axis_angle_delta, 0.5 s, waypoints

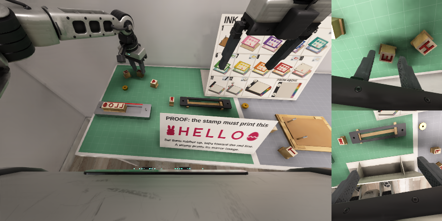R 349 -202 245, 0 0 -100, 0 -100 0, 110. L 579 138 43, 10 -6 -99, 48 88 0, 43. Base. Head 0 59. Camera 108 0 419, 52 0 -86, 0 -100 0

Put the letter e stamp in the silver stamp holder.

left position: 0.2 -0.1 -1.5; rotation: 0.00 0.03 -1.00 0.5; gripper: 4.0
base: 0.0 0.0 0.0
